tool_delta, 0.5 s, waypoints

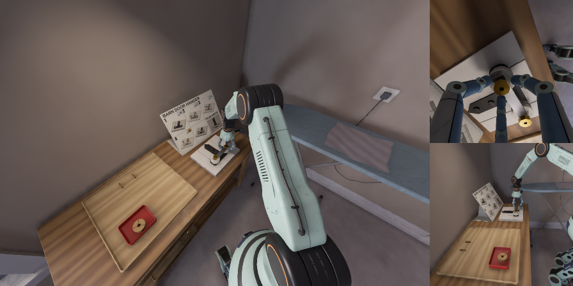R 74 711 595, 0 100 0, -17 0 -98, 40, tips 0 -28 147, 25 14 147, -24 14 147. Base. Camera 790, 0 75 66, 100 0 0

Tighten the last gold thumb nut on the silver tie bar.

R500500500500500500471t500511500i491495500m509495500 B500500500
